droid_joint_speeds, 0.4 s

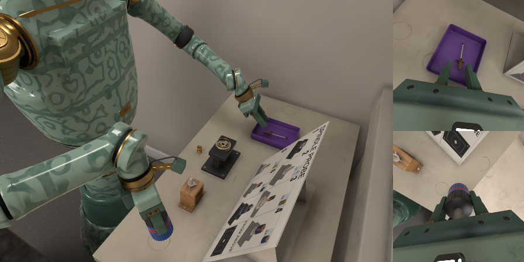R joints 58 65 -73 126 87 -98 -133, 394 -285 190, 25 -3 -97, 67 -72 20, 52. L joints 28 42 -47 89 32 -57 -116, 547 306 62, 66 2 -75, 4 -100 1, 33. Torso joints 467. Base. Camera 587 -573 755, -25 70 -67, 94 35 1

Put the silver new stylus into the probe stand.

[0.00, 0.00, 0.00, 0.00, 0.00, 0.00, 0.00, 0.62, -0.01, 0.10, 0.03, 0.22, 0.10, -0.17, 0.08, 0.73, 0.000, 0.000, 0.000, 0.000]
